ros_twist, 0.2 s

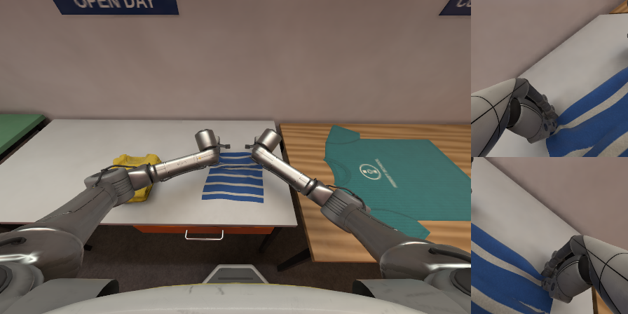R 706 -118 843, 0 0 -100, 100 0 0, 0, tips 18 47 131, 25 60 135, 6 60 134, -11 57 132. L 706 102 844, 0 0 -100, -100 -1 0, 0, tips 19 -49 132, 25 -61 136, 6 -58 135, -11 -54 132. Base. Head 0 50. Camera 135 0 1501, 64 0 -77, 0 -100 0

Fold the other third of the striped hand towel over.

right_twist: {linear: {x: -0.006, y: 0.000, z: 0.094}, angular: {x: 0.00, y: 0.00, z: 0.00}}
right_gripper: {position: 0.000}
right_thumb: {thumb_x: 0.000, thumb_y: 0.000, thumb_z: 0.000}
right_index: {index_x: 0.000, index_y: 0.000, index_z: 0.000}
right_middle: {middle_x: 0.000, middle_y: 0.000, middle_z: 0.000}
right_ring: {ring_x: 0.000, ring_y: 0.000, ring_z: 0.000}
left_twist: {linear: {x: -0.008, y: -0.002, z: 0.091}, angular: {x: 0.02, y: 0.02, z: 0.00}}
left_gripper: {position: 0.000}
left_thumb: {thumb_x: 0.000, thumb_y: 0.000, thumb_z: 0.000}
left_index: {index_x: 0.000, index_y: 0.005, index_z: -0.001}
left_middle: {middle_x: 0.000, middle_y: 0.000, middle_z: 0.000}
left_ring: {ring_x: 0.000, ring_y: 0.000, ring_z: 0.000}
cmd_vel: {linear: {x: 0.000, y: 0.000}, angular: {z: 0.00}}
head: {pan: 0.00, tilt: 0.00}
